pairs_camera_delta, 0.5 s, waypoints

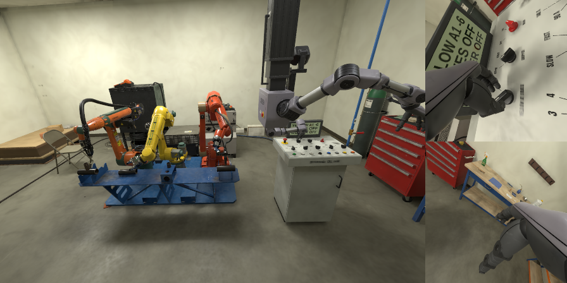R 1040 -66 935, 5 92 40, 100 -3 -5, 96, tips 15 -12 123, 26 105 124, 5 106 125, -16 106 122, -40 102 103. L 930 -31 1902, -16 84 53, -78 22 -58, 30, tips 15 -25 124, 23 -70 125, 5 -71 125, -11 -40 66, -27 -38 59. Base. Camera 1744, -5 -92 -40

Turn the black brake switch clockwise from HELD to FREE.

L: position x=+0 y=+18 z=+9 rotation rx=+0.0 ry=+0.0 rz=+0.0 grip=+1 thumb thumb_x=+0 thumb_y=+1 thumb_z=+1 index index_x=+0 index_y=+0 index_z=-1 middle middle_x=+0 middle_y=+1 middle_z=+0 ring ring_x=+0 ring_y=+0 ring_z=+0 little little_x=+0 little_y=+0 little_z=+1
